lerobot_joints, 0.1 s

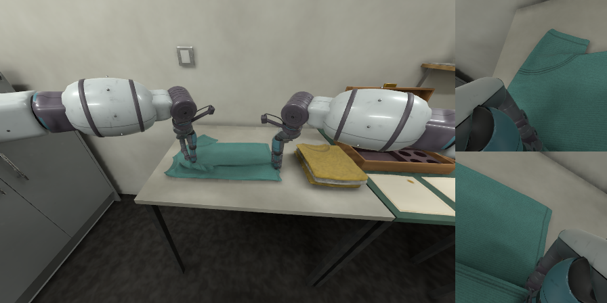R joints 130 46 -95 102 76 -80 66, 771 -173 34, -34 5 -94, 93 -15 -34, 0, tips 20 55 154, 29 69 156, 6 59 154. L joints 135 45 -100 103 76 -86 95, 776 181 47, -25 -18 -95, -77 -56 31, 0, tips 20 -51 153, 29 -61 154, 5 -61 154. Torso joints 278. Base. Head 3 35. Camera 266 5 444, 82 4 -57, 5 -100 0
{"right_j1.pos": 129.9, "right_j2.pos": 46.2, "right_j3.pos": -95.1, "right_j4.pos": 101.9, "right_j5.pos": 76.3, "right_j6.pos": -80.1, "right_j7.pos": 66.4, "right_grip.pos": 0, "right_thumb_x.pos": 20.3, "right_thumb_y.pos": 54.6, "right_thumb_z.pos": 153.6, "right_index_x.pos": 28.6, "right_index_y.pos": 69.4, "right_index_z.pos": 156.1, "right_middle_x.pos": 6.2, "right_middle_y.pos": 59.2, "right_middle_z.pos": 153.6, "left_j1.pos": 134.7, "left_j2.pos": 44.9, "left_j3.pos": -100.2, "left_j4.pos": 102.9, "left_j5.pos": 75.8, "left_j6.pos": -85.8, "left_j7.pos": 95.0, "left_grip.pos": 0, "left_thumb_x.pos": 19.8, "left_thumb_y.pos": -50.9, "left_thumb_z.pos": 153.5, "left_index_x.pos": 29.4, "left_index_y.pos": -60.8, "left_index_z.pos": 154.3, "left_middle_x.pos": 5.0, "left_middle_y.pos": -61.0, "left_middle_z.pos": 153.9, "t1.pos": 277.8, "forward.pos": 0.0, "left.pos": 0.0, "turn_left.pos": 0.0, "pan.pos": 3.0, "tilt.pos": 35.1}

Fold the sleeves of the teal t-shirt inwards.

{"right_j1.pos": 129.8, "right_j2.pos": 46.2, "right_j3.pos": -95.2, "right_j4.pos": 101.9, "right_j5.pos": 76.3, "right_j6.pos": -80.1, "right_j7.pos": 66.5, "right_grip.pos": 0, "right_thumb_x.pos": 25.4, "right_thumb_y.pos": 87.8, "right_thumb_z.pos": 138.5, "right_index_x.pos": 28.4, "right_index_y.pos": 43.5, "right_index_z.pos": 145.0, "right_middle_x.pos": 6.9, "right_middle_y.pos": 51.7, "right_middle_z.pos": 149.0, "left_j1.pos": 134.5, "left_j2.pos": 44.7, "left_j3.pos": -100.0, "left_j4.pos": 102.4, "left_j5.pos": 75.9, "left_j6.pos": -85.6, "left_j7.pos": 95.2, "left_grip.pos": 0, "left_thumb_x.pos": 25.1, "left_thumb_y.pos": -83.8, "left_thumb_z.pos": 138.9, "left_index_x.pos": 28.1, "left_index_y.pos": -39.1, "left_index_z.pos": 144.5, "left_middle_x.pos": 6.7, "left_middle_y.pos": -51.0, "left_middle_z.pos": 148.4, "t1.pos": 277.8, "forward.pos": 0.1, "left.pos": 0.0, "turn_left.pos": 0.0, "pan.pos": 3.0, "tilt.pos": 35.1}
